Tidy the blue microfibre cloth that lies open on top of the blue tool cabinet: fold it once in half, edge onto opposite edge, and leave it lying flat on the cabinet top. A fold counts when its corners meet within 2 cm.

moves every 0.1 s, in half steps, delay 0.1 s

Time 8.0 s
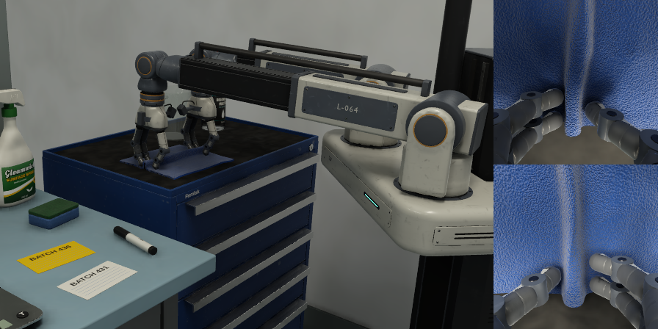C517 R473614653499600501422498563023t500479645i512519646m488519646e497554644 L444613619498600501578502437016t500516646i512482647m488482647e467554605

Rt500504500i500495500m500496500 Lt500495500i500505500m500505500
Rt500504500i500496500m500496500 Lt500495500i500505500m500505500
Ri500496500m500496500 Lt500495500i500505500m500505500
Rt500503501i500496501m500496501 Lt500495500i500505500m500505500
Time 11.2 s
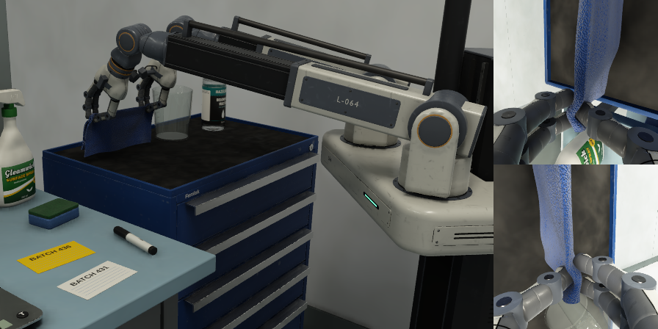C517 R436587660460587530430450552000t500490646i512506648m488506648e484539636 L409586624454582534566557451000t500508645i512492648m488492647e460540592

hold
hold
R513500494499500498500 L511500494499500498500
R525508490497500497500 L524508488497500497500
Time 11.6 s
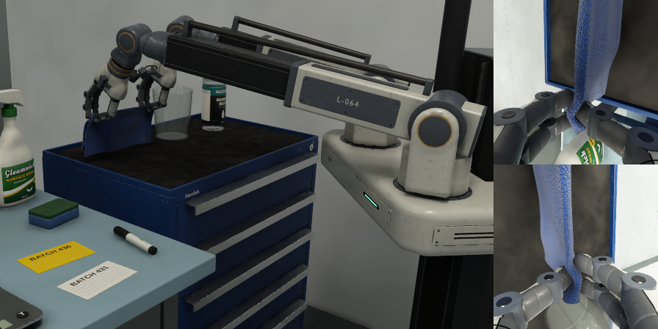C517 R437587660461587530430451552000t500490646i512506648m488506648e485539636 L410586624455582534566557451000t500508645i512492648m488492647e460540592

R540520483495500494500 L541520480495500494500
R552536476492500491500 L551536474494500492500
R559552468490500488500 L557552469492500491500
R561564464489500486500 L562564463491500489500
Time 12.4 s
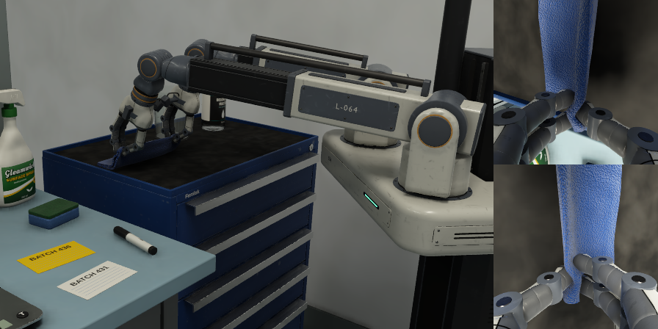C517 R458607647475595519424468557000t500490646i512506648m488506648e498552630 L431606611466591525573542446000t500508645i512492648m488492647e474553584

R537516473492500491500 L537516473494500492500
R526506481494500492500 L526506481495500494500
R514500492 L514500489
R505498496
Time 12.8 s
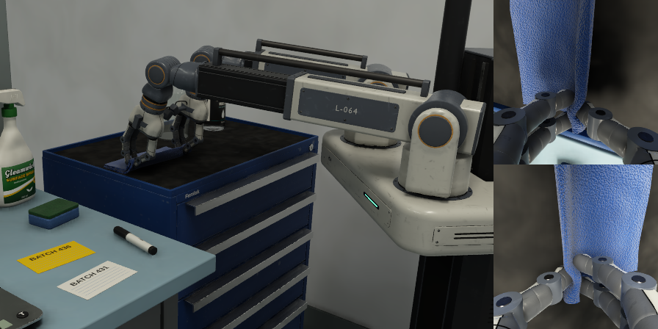C517 R463610643480597515423474558000t500490646i512506648m488506648e500553629 L436609607470593522574538445000t500508645i512492648m488492647e478554582

hold
hold
hold
hold
hold
hold
L502498499
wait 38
R504496499 L503496497
R506496498499500498500t500515491i500489493m500489493 L505494496499500498500t500486492i500511494m500510494
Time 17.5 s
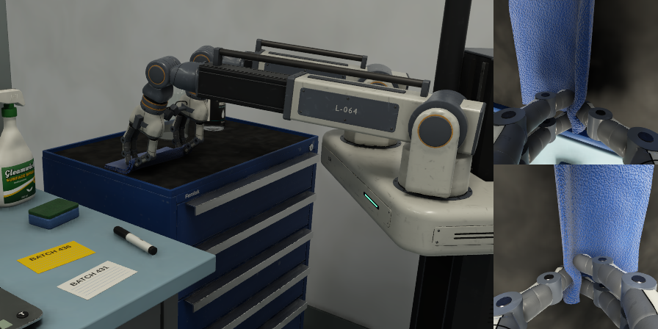C517 R463610643480597515423475558000t500490646i512506648m488506648e500553629 L436609607470593522575537445000t500508645i512492648m488492647e478554582

R511494491496500495500t500497498i500506498m500506498 L511494491496500495500t500504498i500495498m500494498
R516492487495500494500t500484499i500519499m500519499 L516492487492500491500t500518500i500483499m500483499
R523488484492498491500t500481501i500522500m500521500 L522488482489500486500t500522501i500481500m500481500
R528482480491498489500t500483501i500519500m500518500 L526482481488500482500t500519501i500483500m500484501
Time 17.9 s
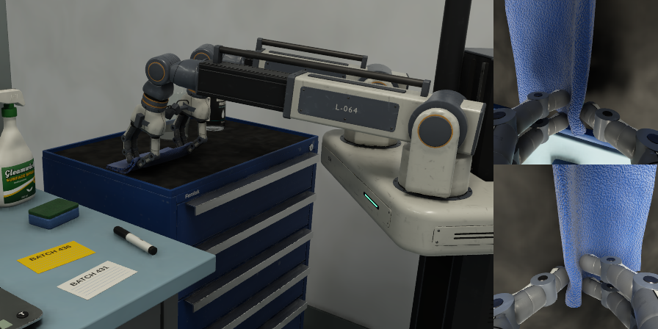C517 R466609641484598512421480558025t500478645i512520647m488520647e500552629 L439607604475595518577530443025t500521645i512479647m488480646e477551582

R526466481492500491500t500493500i500509500m500508500 L525466483489500483500t500508500i500493500m500492500
R521448485494500492500i500502500m500502500 L519448485490500488500t500501500m500498500
R512430493495500494500 L508430491492500491500
R504420502 L499420498495500494500
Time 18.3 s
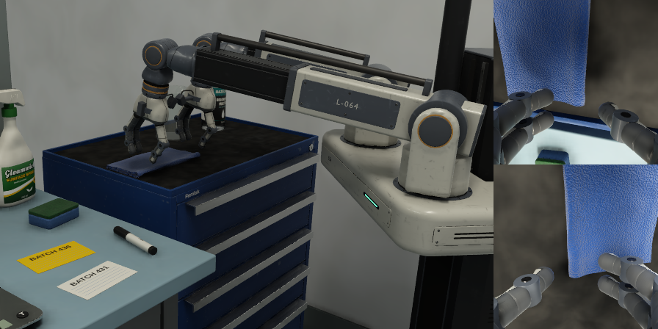C517 R471600638490599507420487559040t500471645i512528647m488528647e501544629 L443598601485598511579519442039t500529645i512472646m488472646e475542583

R495420507497500497500 L493420503496500495500
R493428508 L489428506496500495500
R493444508497500497500 L492446506
R495462507 L494462505499500498500
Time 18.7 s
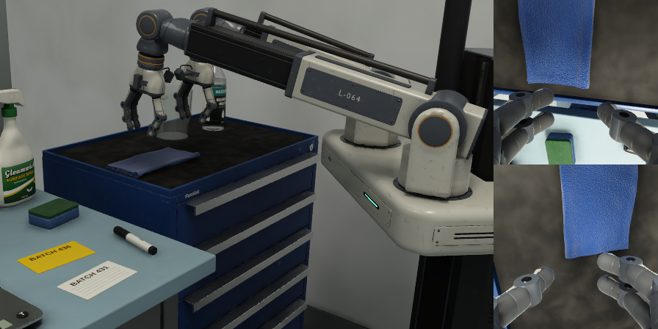C517 R469586639491599506420489559039t500471645i512528647m488528647e498532631 L441584602488599509579515441039t500528646i512472646m488473646e471530586

L498480501
R500492500
hold
hold
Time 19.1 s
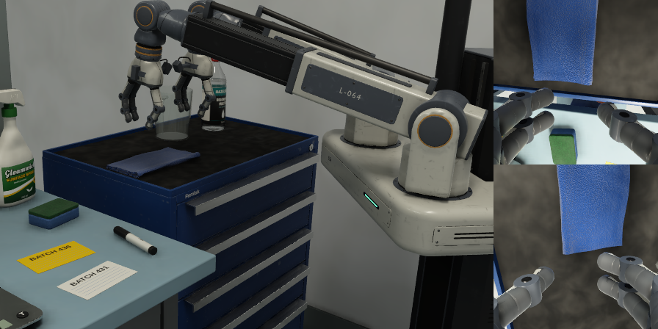C517 R469583640492600505420490559039t500471645i512528647m488528647e497531632 L441582603488599509579515441039t500528646i512472646m488473646e470528586

hold
hold
hold
hold
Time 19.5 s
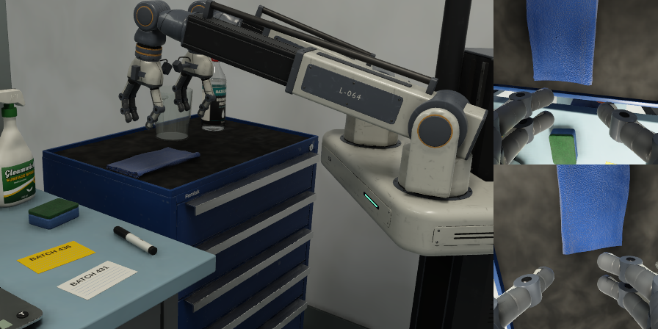C517 R469583640492600505420490559039t500471645i512528647m488528647e497531632 L441582603488599509579515441039t500528646i512472646m488473646e470528586

hold
hold
hold
hold
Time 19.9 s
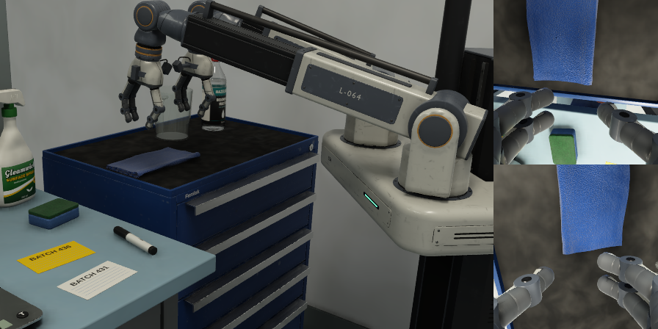C517 R469583640492600505420490559039t500471645i512528647m488528647e497531632 L441582603488599509579515441039t500528646i512472646m488473646e470528586

done
